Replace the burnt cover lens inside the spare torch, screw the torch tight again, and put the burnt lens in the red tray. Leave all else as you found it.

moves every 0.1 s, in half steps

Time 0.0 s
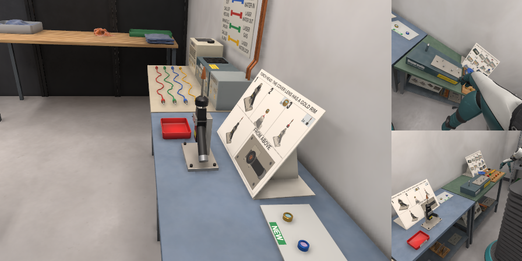C526 R466551250500600500600500496096t515488623i521606624m504606625r487607622l472604602e408451199

R500498503
hold
Ri501500500r500489501l500498501
Ri502500500m501500500r500458494l502476507
Ri502500500m502500500r502437467l506446496
Rr503450448l507439468
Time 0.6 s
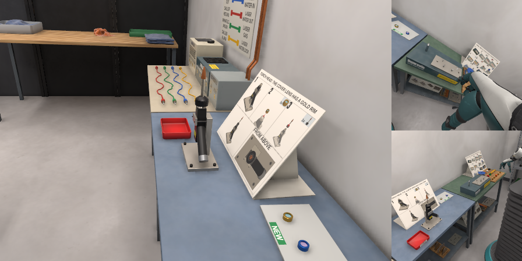C526 R466551250500600500600500496096t515488623i523605624m505606625r488562613l474577609e408451198

Rr502477457l505462455
Rl501489465
Rl500500486
Rr500500498l500501494
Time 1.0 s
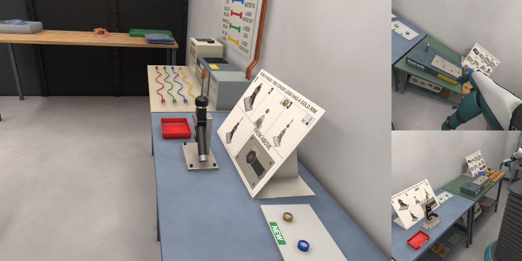C526 R466551250500600500600500496096t515488623i523606624m506606625r490539571l478538563e408451198

Rr500500498 B501501502
Rr500500498 B502503508
Rr500500498 B505506517
B508509525
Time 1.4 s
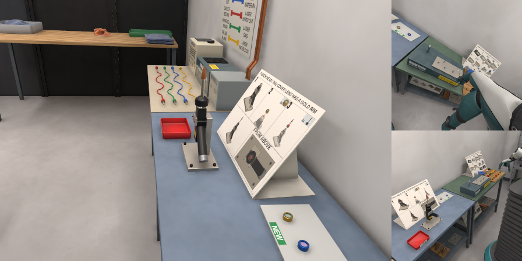C526 R468551253500600501600500498096t515488623i523606624m506606625r490539568l478539560e412451201

Rr500500498 B510512533
Rr500501499 B512516541
Rr500501499 B514519549
B516521555
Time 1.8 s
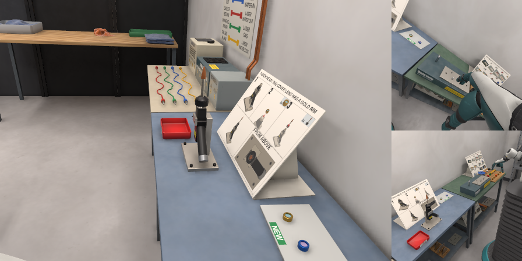C526 R479551271500600500599500510096t515488623i523606624m506606625r490540567l478539560e429451213

B518523561
B519525566
B520527573
B521529576
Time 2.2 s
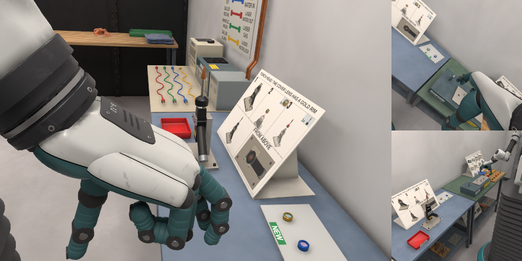C526 R493551304500600500596500529096t515488623i523606624m506606625r490540566l478539560e455451236

B522530579
B523532582
B523532582
B524532584
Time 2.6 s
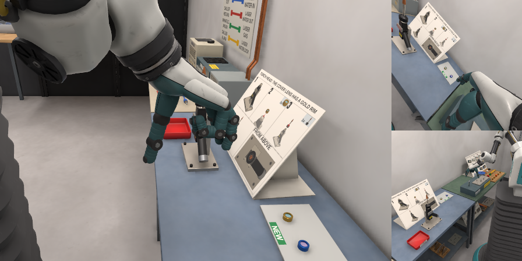C526 R501551346500600500586500552096t515488623i523606624m506606625r490540566l478539560e480451272

B523532584
B523532582
B523531581
B522529577
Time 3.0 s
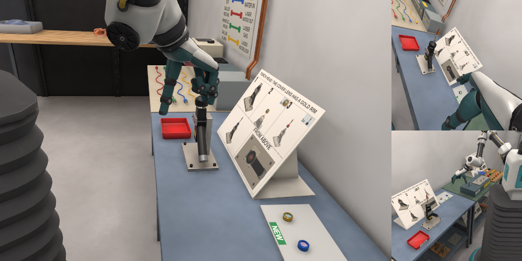C526 R498551391500600500570500571096t515488623i523606624m506606625r490540566l478539560e496451313

B520528574
B520527571
B518525564
B517523559
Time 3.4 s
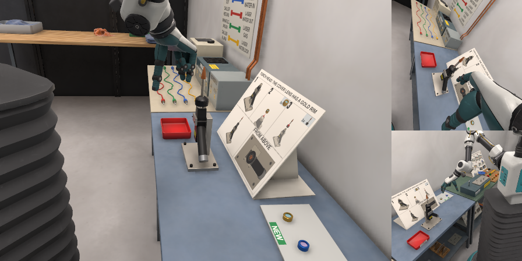C526 R486551427500600500554500584096t515488623i523606624m506606625r490540566l478539560e501451350

B515520554
B513517545
B511514538
B509511531
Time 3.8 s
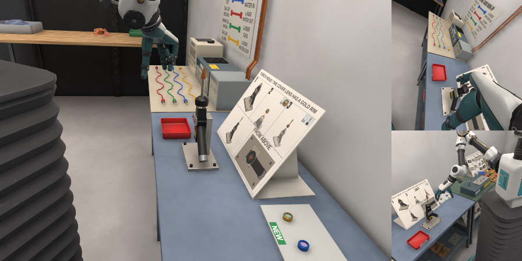C526 R474551449500600500541500591096t515488623i523606624m506606625r490540566l478539560e500451375

B507508522
B505505514
hold
hold
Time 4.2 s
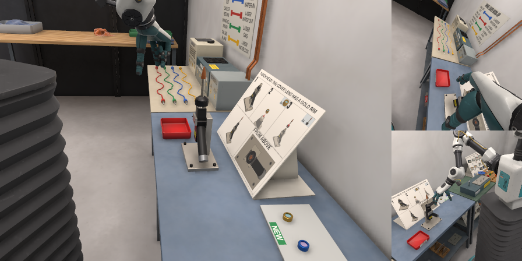C526 R470551456500600500537500593096t515488623i523606624m506606625r490540566l478539560e499451383

hold
hold
hold
hold
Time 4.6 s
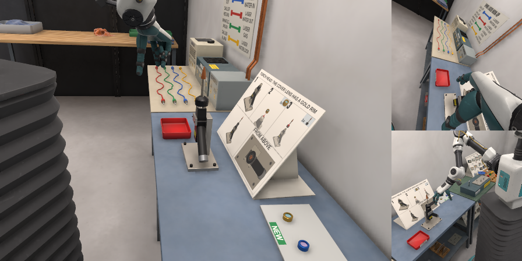C526 R470551456500600500537500593096t515488623i523606624m506606625r490540566l478539560e499451383

R497498503
R503496503501502499500
R510492504503504500500
R520486506506506500500
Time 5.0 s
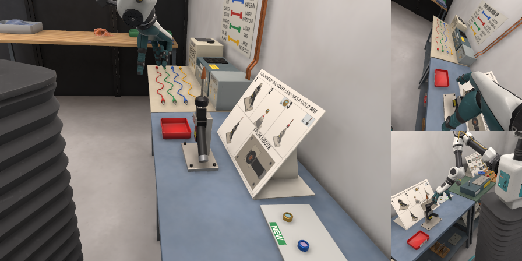C526 R471551456500600501539499592096t515488623i523606624m506606625r490540566l478539560e500452382

R528482509507510499500
R537478509511512497500
R544476510513514499500
R551476509513518499500
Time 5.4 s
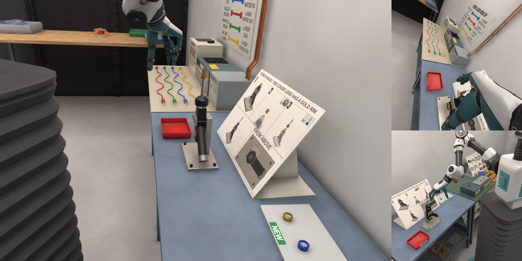C526 R479547458501600508546492589096t515488623i523606624m506606625r490540566l478539560e503457373

R558476508513520499500
R559476504513520499500
R564478499513522502500
R564482497514524503500
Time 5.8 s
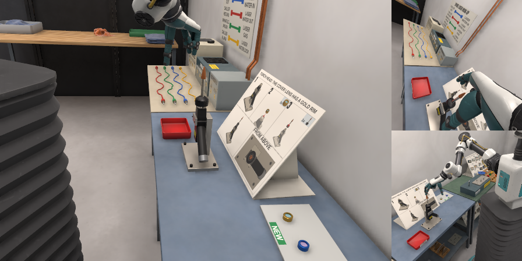C526 R493542459502598517559485579096t515488623i523606624m506606625r490540566l478539560e506468362

R561486494513524504500
R557492489510524504500
R552500488510524507500
R547508488508522509500
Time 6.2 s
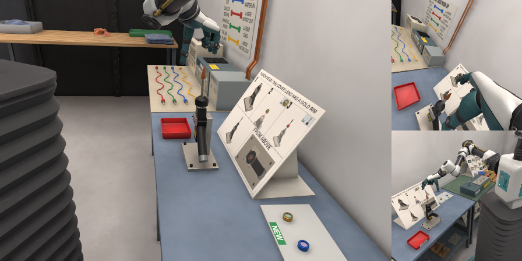C526 R505541457502597525572482567096t515488623i523606624m506606625r490540566l478539560e506485351

R541512488507520513500
R533516490505518514500
R524522493505518514500
R516524496504514513500e479582493
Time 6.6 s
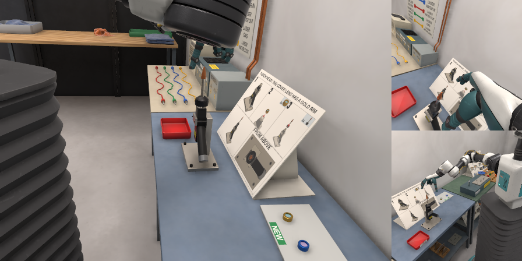C526 R513545455496595530582487555096t515488623i523606624m506606625r490540566l478539560e503504346

R509524497503512514500e476590498
R501524501503508514500e476580504
R499524504501506513500e479562507
R497522506503506511500e480552508
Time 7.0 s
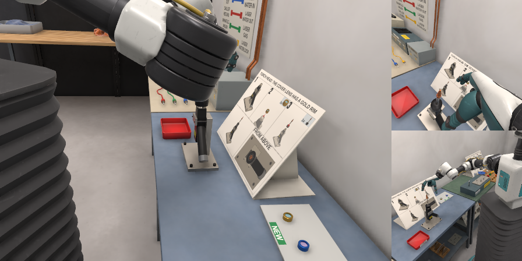C526 R514550454488594532587495549096t515488623i523606624m506606625r490540566l478539560e498520346

R496518507501504510500e483540508
R494510506501502507500e487528507
R494508506500502506500e491518506
R496504504
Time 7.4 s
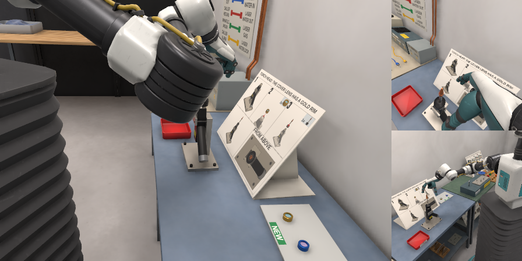C526 R513553455483593533588500547096t515488623i523606624m506606625r490540566l478539560e495528348

hold
hold
hold
hold
hold
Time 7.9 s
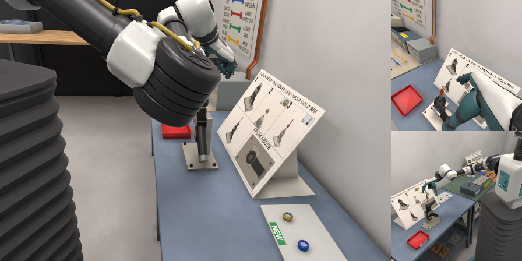C526 R513554455482593533588500547096t515488623i523606624m506606625r490540566l478539560e494529349

R496498504
R494496506
hold
R496496504
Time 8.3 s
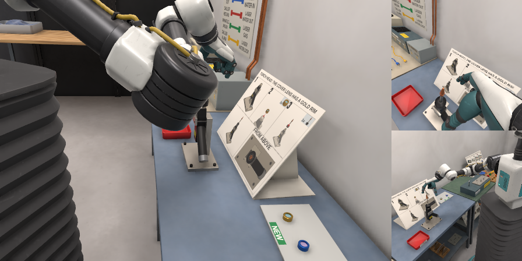C526 R513554455482593533588500547096t515488623i523606624m506606625r490540566l478539560e493531350

hold
hold
R493506504500512500500t500503501i500496501m500497500
R489514506500524500500t500512501i500485501m500488500
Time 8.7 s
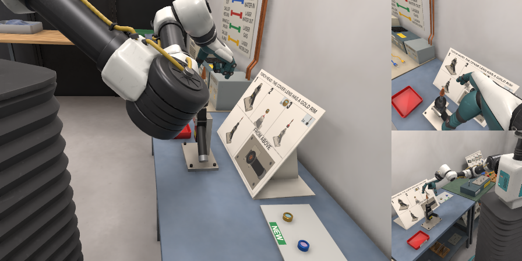C526 R512555456484593534591500542096t515489624i523603625m506604625r490540566l478539560e491536352

R483520508500532500500m500488500
R481520510500536500500t500512500i501489500m500488500
R480522508500538500500t500511500i501490500m500488500
R481526510499542499500t500507500i500495500m500489500
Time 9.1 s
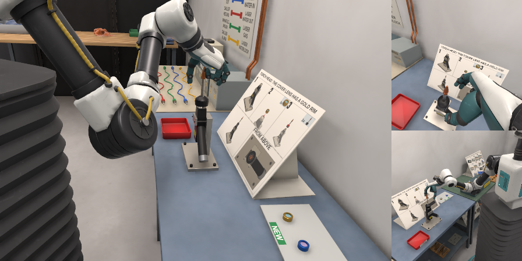C526 R510559457493592538598500517066t515506624i524585626m506587625r490540566l478539560e470559370

R483532511499552499500t500506500i500496500m500495500
R481534515500560500500t500505500i500498500m500497500
R481538518499570501500t500507500i500496500m500497500r500500499l501500499
R484542524497582500500t500502500i500498500m500498500
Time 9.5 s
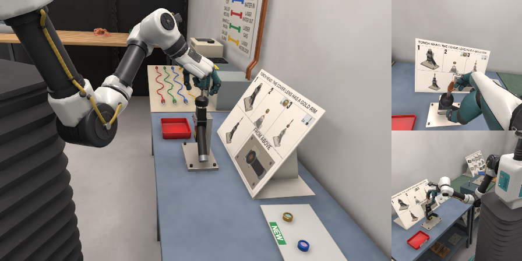C526 R507567461510592537596501472055t515512624i524582626m506582625r490540566l479539560e445568391

R487542524499586499500t500507500i500496500m500496500r500500499
R493536521499582499500t500499500i500501500m501500500r500500501
R498528516499574499500i500501500
R500520511499562499500m500502500
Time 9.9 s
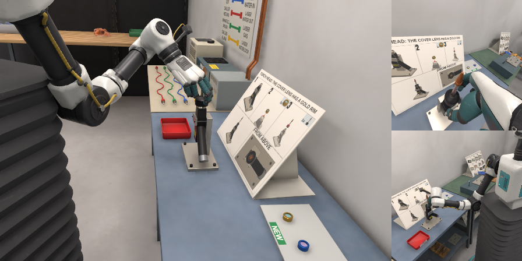C526 R507575464529593525565500424054t515513624i524582626m507581625r490540566l479539559e437563408

R500514508500546500500
R499506504500534500500
R499500501500522500500
hold
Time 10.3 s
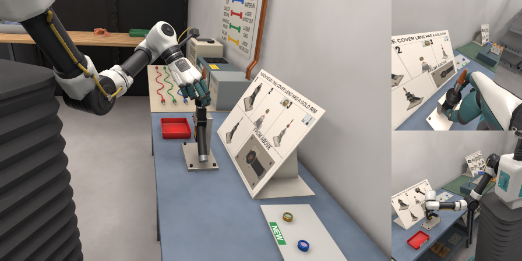C526 R507577465533593518547500412055t515512624i524582626m506582625r490540567l479539559e439559415

R497498500
hold
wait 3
R499496496
hold
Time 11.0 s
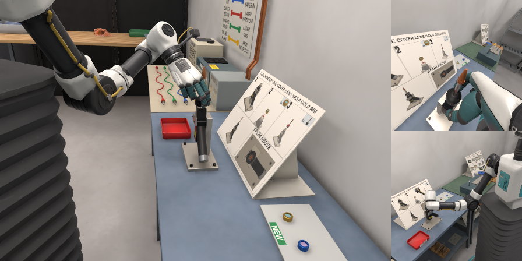C526 R508577465533593518547500412055t515512624i524582626m506582625r490540567l479539559e440559415

hold
hold
R500496497t500506500i500494500m500494500
R503496494t500512500i500488500m500488500
R503498494t500512500i500488500m500488500
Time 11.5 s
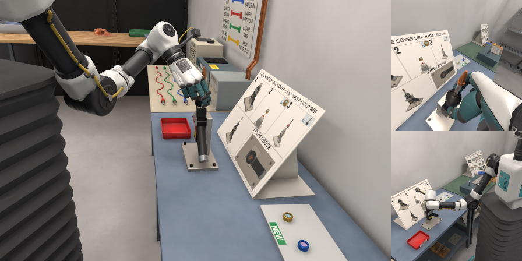C526 R508577464533593518547500412039t515519625i524574626m506574626r490540567l479539559e440559415

Rt500511500i500488500m500488500
Rt500498500i500500499m500495500
Rt501512497i499493498m500495498r500500498
Rt502526492i498487496m500490495r500500497l500500498
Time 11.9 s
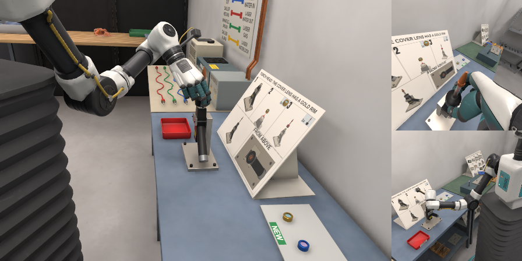C526 R508577464533593518547500412035t515520624i524571625m506569626r490540566l479539559e440559415

Rt502529492i498486497m500489495
R499496499500494500500t502525493i498487497m500490496r500500497l501500497
R499496496500484500500r500500497
R499496496500468500500t502525493r500500497l501501498
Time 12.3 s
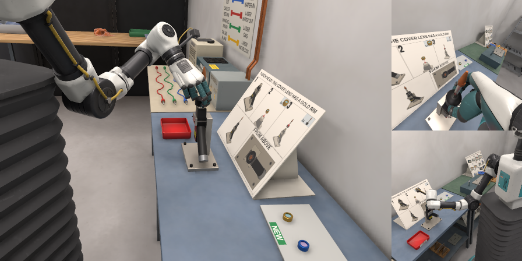C526 R508577464531593520554500416034t516521624i524571625m506569625r490540562l479539556e440560413

R501496496500456500500r500500497l500500498
R503496494501436499500t502527492i498485496m500489496r500500497l500500498
R503496494501418499500t502529491i498484496m500488495l500500498
R506498494500404500500t503533489i498483495m500486494r500501497l500501498
